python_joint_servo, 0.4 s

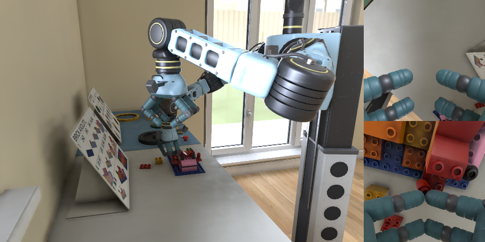R joints 62 23 -85 79 -115 79 114, 488 -85 57, 0 0 -100, -54 84 0, 0, tips 19 -7 109, 19 9 109, -19 6 108, -19 -6 108. L joints 63 71 -46 112 -92 110 18, 423 339 317, 0 1 -100, 94 -34 0, 22, tips 19 19 109, 19 -19 109, -19 -19 109, -19 19 109. Torso joints 711. Base. Camera 337 970 511, 9 -96 -27, -100 -8 -1
right.servo_j([1.076, 0.408, -1.479, 1.380, -2.000, 1.386, 1.996])
right.gripper.move(0.000)
right.move_thumb(0.019, -0.007, 0.109)
right.move_index(0.019, 0.009, 0.109)
right.move_middle(-0.019, 0.006, 0.108)
right.move_ring(-0.019, -0.006, 0.108)
left.servo_j([1.097, 1.244, -0.808, 1.958, -1.601, 1.914, 0.307])
left.gripper.move(0.022)
left.move_thumb(0.019, 0.019, 0.109)
left.move_index(0.019, -0.019, 0.109)
left.move_middle(-0.019, -0.019, 0.109)
left.move_ring(-0.019, 0.019, 0.109)
torso.move(0.711)
base.move(0.000, 0.000, 0.000)

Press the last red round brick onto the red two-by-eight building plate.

right.servo_j([1.077, 0.418, -1.476, 1.384, -1.998, 1.385, 1.990])
right.move_thumb(0.019, -0.005, 0.108)
right.move_index(0.019, 0.002, 0.104)
right.move_middle(-0.019, 0.003, 0.106)
right.move_ring(-0.019, -0.002, 0.106)
left.servo_j([1.097, 1.245, -0.807, 1.960, -1.600, 1.913, 0.307])
